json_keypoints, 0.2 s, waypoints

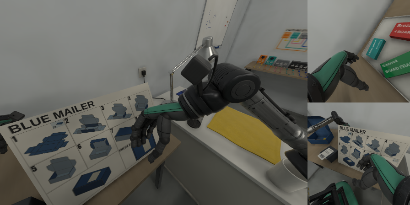R 341 -3 974, -45 38 -80, 76 64 -12, 40, tips 15 19 124, 21 75 125, 4 74 125, -12 75 122, -28 77 109. L 508 530 835, -7 22 -97, -92 -39 -2, 91, tips 15 6 125, 21 -100 126, 4 -99 126, -13 -100 122, -28 -100 105. Base. Camera 205 -9 1204, 81 -9 -58, -9 -100 2
{"right": {"points": [395.5, -49.6, 1070.7, 318.2, -22.7, 977.9, 363.7, 15.8, 970.6], "thumb": [15.2, 19.3, 124.1], "index": [21.1, 74.6, 125.4], "middle": [4.4, 74.2, 125.1], "ring": [-12.4, 75.2, 121.8], "little": [-27.7, 77.0, 109.3]}, "left": {"points": [516.7, 503.0, 951.3, 457.2, 508.0, 833.5, 558.8, 551.6, 835.9], "thumb": [14.6, 6.1, 124.6], "index": [21.0, -99.8, 125.7], "middle": [3.6, -99.2, 125.6], "ring": [-12.6, -99.9, 121.6], "little": [-28.3, -99.8, 104.8]}, "base": [0.0, 0.0, 0.000]}

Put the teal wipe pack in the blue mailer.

{"right": {"points": [395.6, -49.6, 1070.6, 318.1, -22.8, 978.0, 363.7, 15.8, 970.6], "thumb": [15.3, 19.0, 124.1], "middle": [4.4, 74.3, 125.1], "ring": [-12.4, 75.0, 121.8], "little": [-27.7, 77.6, 109.2]}, "left": {"points": [540.3, 502.0, 951.0, 481.6, 500.7, 832.6, 578.1, 554.7, 835.9], "thumb": [14.6, 5.4, 124.7], "index": [21.0, -99.7, 125.7], "middle": [3.7, -99.5, 125.6], "ring": [-12.5, -100.2, 121.6], "little": [-28.4, -100.4, 104.9]}, "base": [-0.2, 0.0, 0.000]}
